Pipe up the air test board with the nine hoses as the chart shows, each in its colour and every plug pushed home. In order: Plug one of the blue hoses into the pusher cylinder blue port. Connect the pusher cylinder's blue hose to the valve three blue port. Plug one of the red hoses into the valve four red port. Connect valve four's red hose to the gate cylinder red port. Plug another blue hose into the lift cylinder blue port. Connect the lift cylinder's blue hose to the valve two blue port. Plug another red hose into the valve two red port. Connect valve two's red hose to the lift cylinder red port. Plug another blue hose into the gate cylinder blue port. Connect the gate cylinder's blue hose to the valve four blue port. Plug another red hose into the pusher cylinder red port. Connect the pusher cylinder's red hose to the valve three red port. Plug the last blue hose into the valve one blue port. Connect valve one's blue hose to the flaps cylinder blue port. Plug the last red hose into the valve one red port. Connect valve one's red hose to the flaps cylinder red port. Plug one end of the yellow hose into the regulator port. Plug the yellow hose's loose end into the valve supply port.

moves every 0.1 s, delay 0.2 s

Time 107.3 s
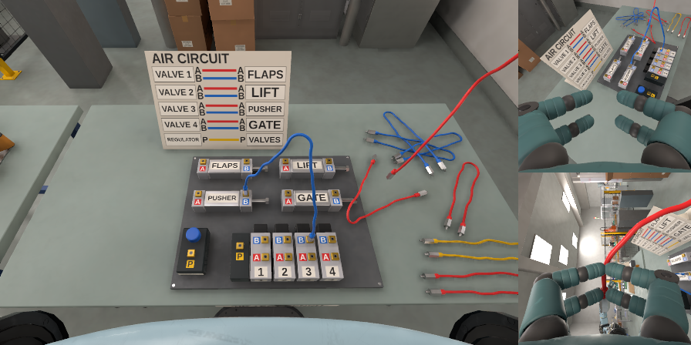C558 R586532321424500565500600499000t519494609i519507609m481509608r481491608e620534209 L406559317560566544549513414026t519521609i519479609m481479609r481521609e378530217 E500557

hold
hold
hold
hold
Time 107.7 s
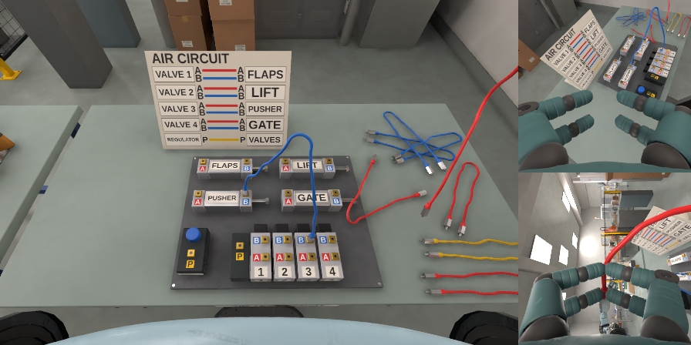C558 R586532321424500565500600499000t519494609i519507609m481509608r481491608e620534209 L406559317560566544549513414026t519521609i519479609m481479609r481521609e378530217 E500557

hold
hold
hold
hold
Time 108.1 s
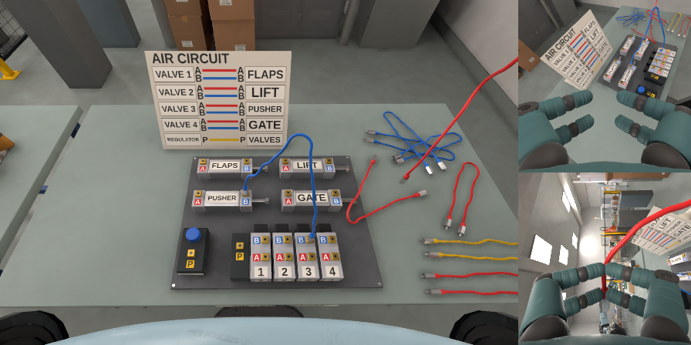C558 R586532321424500565500600499000t519494609i519507609m481509608r481491608e620534209 L406559317560566544549513414026t519521609i519479609m481479609r481521609e378530217 E500557

hold
hold
hold
hold
